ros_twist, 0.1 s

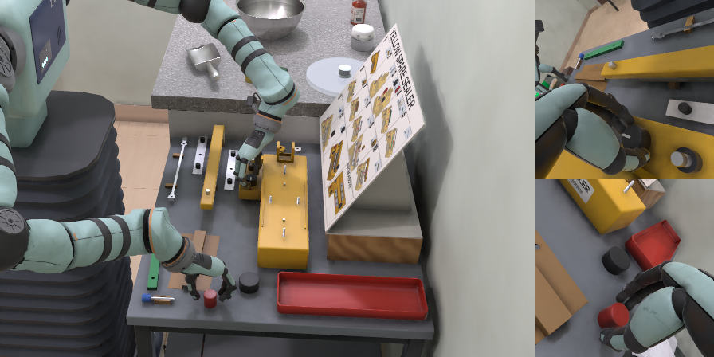R 408 -287 825, 0 1 -100, 98 18 0, 33, tips 13 17 104, 18 62 105, 4 62 105. L 465 51 849, 6 3 -100, 56 83 6, 30, tips 13 -17 104, 19 -60 105, 3 -60 104. Base. Camera 515 -1179 1769, -1 80 -60, 100 4 4

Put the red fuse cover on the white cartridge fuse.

right_twist: {linear: {x: 0.000, y: 0.000, z: 0.000}, angular: {x: 0.00, y: 0.00, z: 0.00}}
right_gripper: {position: 0.033}
right_thumb: {thumb_x: 0.000, thumb_y: 0.000, thumb_z: 0.000}
right_index: {index_x: 0.000, index_y: 0.000, index_z: 0.000}
right_middle: {middle_x: 0.000, middle_y: 0.000, middle_z: 0.000}
left_twist: {linear: {x: -0.001, y: -0.002, z: 0.049}, angular: {x: 0.00, y: 0.00, z: 0.00}}
left_gripper: {position: 0.031}
left_thumb: {thumb_x: 0.000, thumb_y: 0.000, thumb_z: 0.000}
left_index: {index_x: 0.000, index_y: -0.015, index_z: 0.000}
left_middle: {middle_x: 0.000, middle_y: 0.000, middle_z: 0.000}
cmd_vel: {linear: {x: 0.000, y: 0.000}, angular: {z: 0.00}}
